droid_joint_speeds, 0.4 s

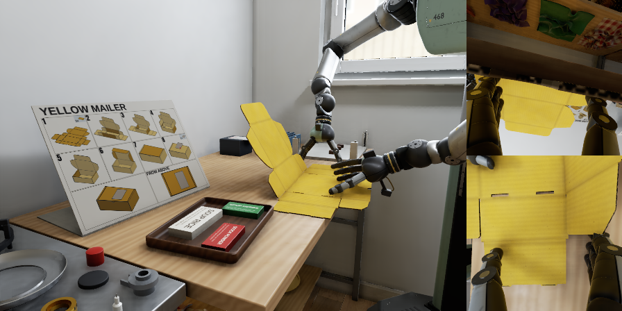R joints 26 71 -73 111 -30 -22 149, 379 -287 865, 25 28 -93, 74 -67 0, 126, tips 0 -76 145, 23 74 147, 0 74 147, -23 74 147. L joints 46 24 -123 85 40 -22 -22, 476 -58 864, 64 -64 -43, 66 74 -12, 126, tips 0 76 145, 23 -75 146, 0 -74 147, -23 -74 147. Torso joints 915. Base. Camera 1101 731 1138, -34 -92 -20, -94 35 -1

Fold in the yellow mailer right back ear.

[0.12, -0.04, -0.02, 0.28, -0.44, -0.21, -0.09, 0.00, 0.000, 0.000, 0.000, 0.000, 0.000, 0.000, 0.000, 0.000, 0.000, 0.000, 0.000, 0.000, 0.00, 0.00, 0.00, 0.01, 0.00, -0.01, 0.00, 0.07, 0.000, 0.000, 0.003, 0.000, 0.000, 0.000, 0.000, 0.000, 0.000, 0.000, 0.000, 0.000, 0.000, 0.000, 0.000, 0.000]
